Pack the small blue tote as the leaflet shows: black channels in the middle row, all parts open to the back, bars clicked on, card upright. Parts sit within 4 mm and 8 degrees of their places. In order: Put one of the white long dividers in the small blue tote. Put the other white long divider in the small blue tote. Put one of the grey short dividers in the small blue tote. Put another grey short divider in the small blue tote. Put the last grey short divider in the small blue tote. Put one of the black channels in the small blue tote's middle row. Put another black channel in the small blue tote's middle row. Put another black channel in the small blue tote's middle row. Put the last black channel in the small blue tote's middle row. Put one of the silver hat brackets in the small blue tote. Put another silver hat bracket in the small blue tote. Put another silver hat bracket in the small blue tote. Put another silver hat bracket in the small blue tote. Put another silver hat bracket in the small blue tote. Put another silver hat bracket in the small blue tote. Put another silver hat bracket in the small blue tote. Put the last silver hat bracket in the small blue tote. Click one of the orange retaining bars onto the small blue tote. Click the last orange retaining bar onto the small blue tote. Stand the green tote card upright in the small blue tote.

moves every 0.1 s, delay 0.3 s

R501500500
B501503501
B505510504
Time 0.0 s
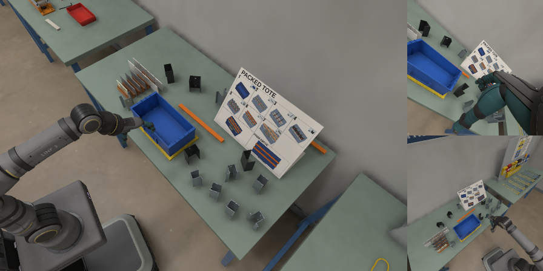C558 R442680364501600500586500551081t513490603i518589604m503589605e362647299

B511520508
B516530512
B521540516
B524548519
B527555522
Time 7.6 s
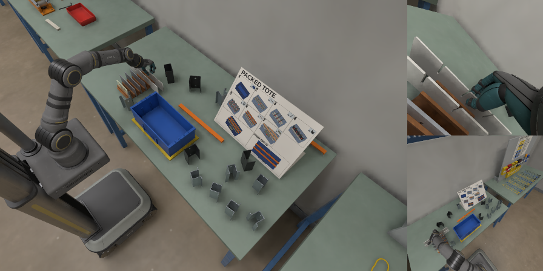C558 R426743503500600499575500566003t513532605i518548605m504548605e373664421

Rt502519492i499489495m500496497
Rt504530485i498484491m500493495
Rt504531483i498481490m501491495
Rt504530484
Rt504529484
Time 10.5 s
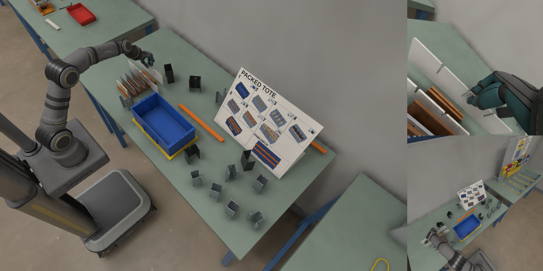C558 R426730503500600499575500566000t513535604i518544605m505545605e372661418

R500467496
R503468492
R507472485t505528484i498480489
R509477478
R512485470
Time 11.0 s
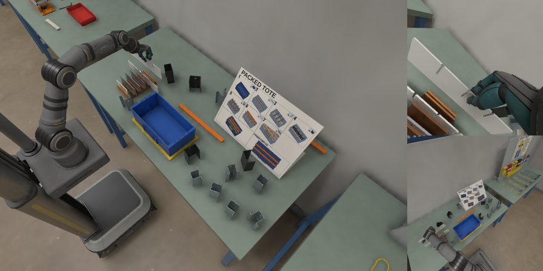C558 R426718502500600499575500566000t513535604i518544605m505545605e371659415

R513492464
R515497461
R517499460
R518499459
R519499459
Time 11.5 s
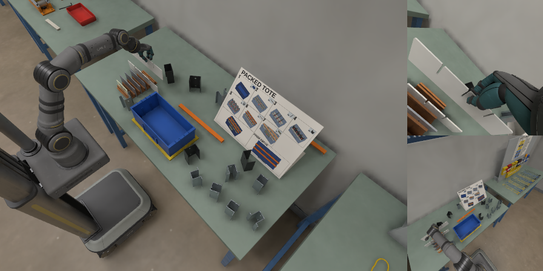C558 R430711491501600500575500566000t513535604i518544605m505545605e369655408

R518500458
R518502458t505528485m499490494
R517502458
R517501459
R517499460m501492496
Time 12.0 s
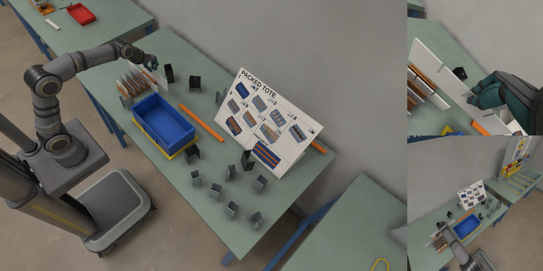C558 R438711472501600500575500566000t513535604i518544605m505545605e367651399

R517499460
R517498460
R517499461
R518498462m500491495
R518498461
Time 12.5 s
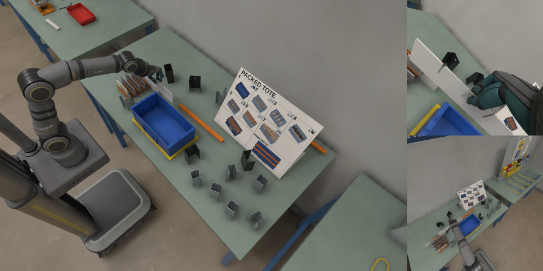C558 R445711454501600500575500566000t513535604i517544605m504545605e364649392

R517498461
R516499461
R516500461
R516502462
R514503466
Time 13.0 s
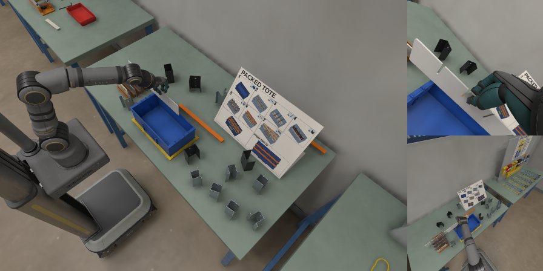C558 R452710439500600500575500566000t513535604i518544605m504545604e364648389

R512505472
R508509482
R505512491501500500500
R502512497
R501509499
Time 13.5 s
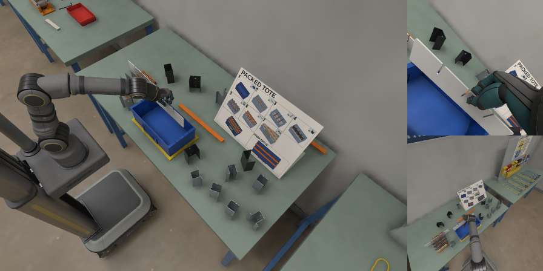C558 R458711422500600500575500566000t513535604i518544605m504545604e366649387

hold
hold
R500500500
hold
hold
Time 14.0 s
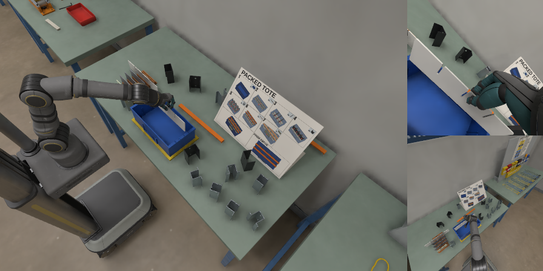C558 R459716421500600500575500567000t513535604i518544605m504545604e367649387

hold
R500500500
R500501499501500499500
R499502499502499499500
R499503499502499499500
R499503500503500499500
R499503500503500499500
R499503500503500499500
R499503500503500499500
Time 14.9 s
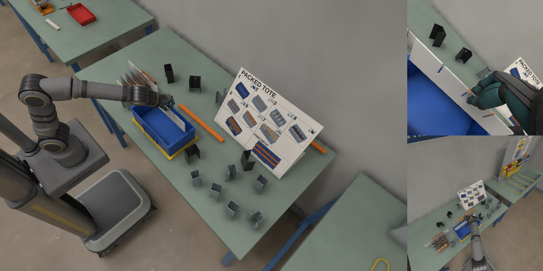C558 R459716420501600502574498567000t513535604i518544605m504545604e367649386

R500502500502500499500
R499502500
R499501500501499499500
hold
hold
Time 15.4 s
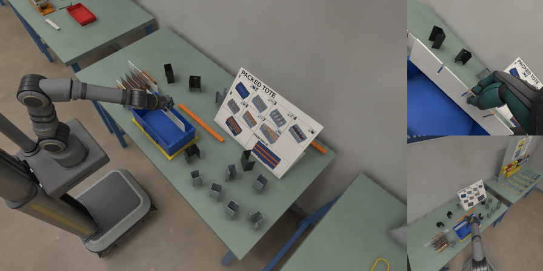C558 R458718420503600506574493567000t513535604i518544605m504545604e366649386

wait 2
R501500500
R501501500
R502502500500501501500
R502503500
R501504500
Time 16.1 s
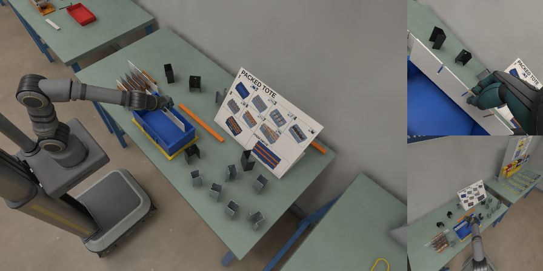C558 R458718420504600507574492567000t513535604i518544605m504545604e366649386

R501505500
R500505500
R501506500
R501506499
R501506499
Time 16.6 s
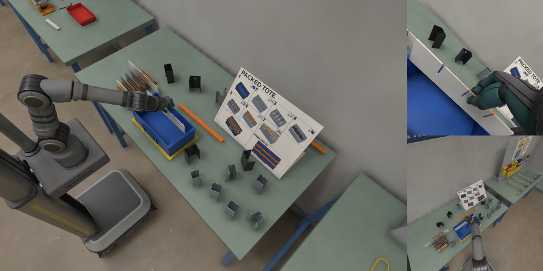C558 R458720420503600507574493567000t513535604i518544605m504545604e367649386

R501506499
R501499500
R501497499
hold
hold
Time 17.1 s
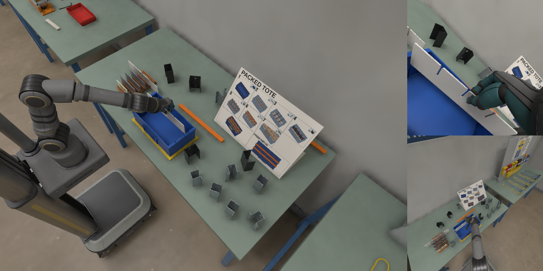C558 R458722421503600507574493567000t514535604i518544605m504545604e368649386

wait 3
R501500500501500500500t503528485
hold
R501501500501500501500
R502501499501500501500
R502501499501500501500
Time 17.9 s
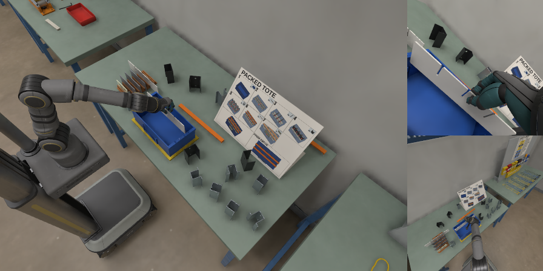C558 R458721421503600507574493567000t514535604i518544605m504545604e367649386

R502501499501500501500
R502501499501500501500
R502501498501500501500
R502501498501500501500
R502501498501500501500
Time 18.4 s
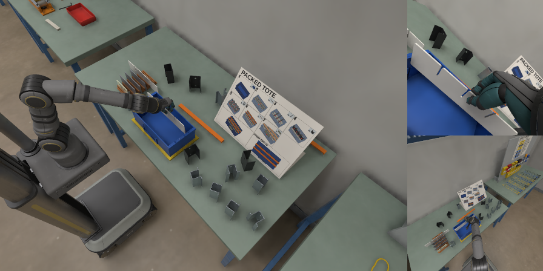C558 R458722421502600509574492567000t513535604i518544605m504545604e368649386

R503501498501500501500
R503501498501500501500
R501500500500500500500
R501499499500500500500
hold
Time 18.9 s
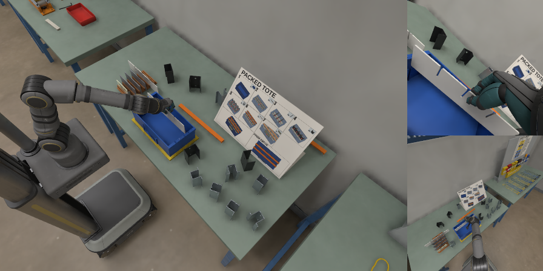C558 R458722421501599510574492567000t513535604i518544605m504545604e369649386

hold
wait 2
R501500499501500501500
hold
R501500500
R501499501
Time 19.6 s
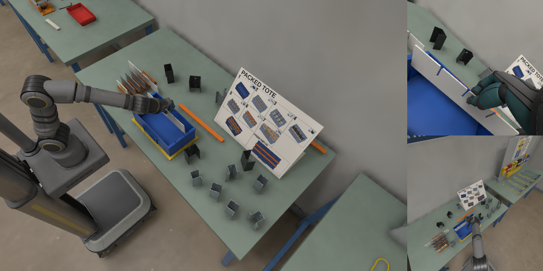C558 R458722421501599511574492567000t513535604i518544605m504545604e369649386

hold
R501499500501500501500
hold
R500499500502500502500
R500498500
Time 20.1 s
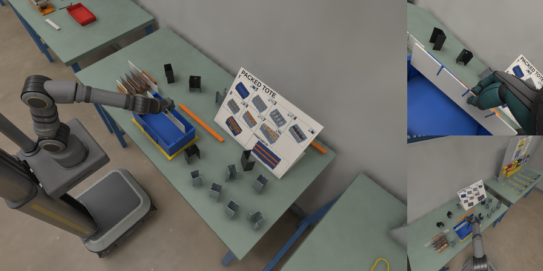C558 R458721421500599511574492567000t513535604i517544605m504545604e369650386

R501498500
R501498500501499501500
R501498500
R501498500502500501500
R501498500502500501500
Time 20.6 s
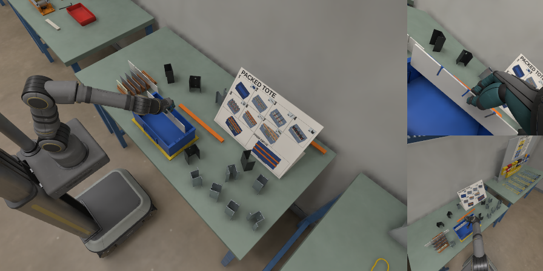C558 R458721421498599513574493567000t513535604i517544605m504545604e369650385

R501498499
R501498499501499502500
hold
hold
hold
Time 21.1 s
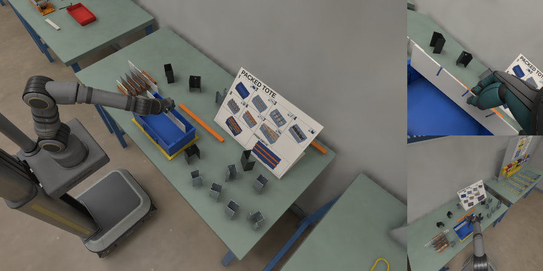C558 R459720421497599515574492567000t513535604i517544605m504545604e370650385

R500500501
R500500501500501499500
R500499501499501499500
R500499500498501498500
R500499500
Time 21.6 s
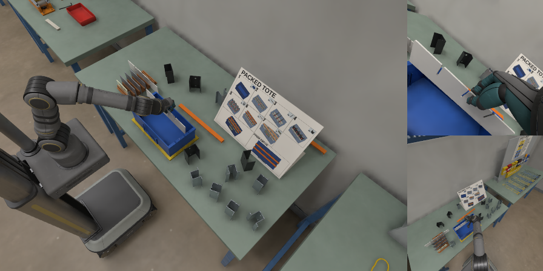C558 R459720421495599516574493567000t513535604i517544605m504545604e371650385

R500499500498500498500
R500499501498500498500
R500499500498501498500
R500500500498501498500
hold
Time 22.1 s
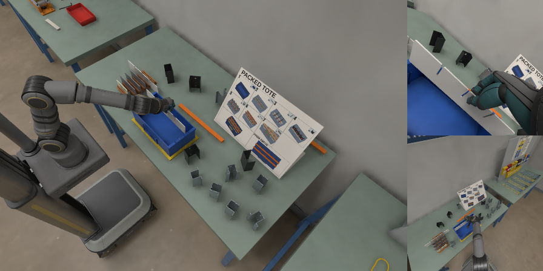C558 R459720420498599514574492567000t513535604i517544605m504545604e369650385

R499500500499500499500
R500500500499500499500
hold
hold
hold
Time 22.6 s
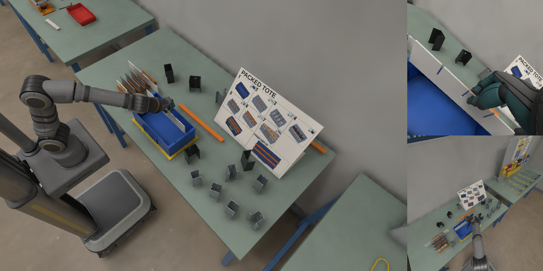C558 R458720420500599511575492566000t513535604i517544605m504545604e368649385

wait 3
R500499501499501499500
hold
R500500501
R501502500
R501503499
R500504499
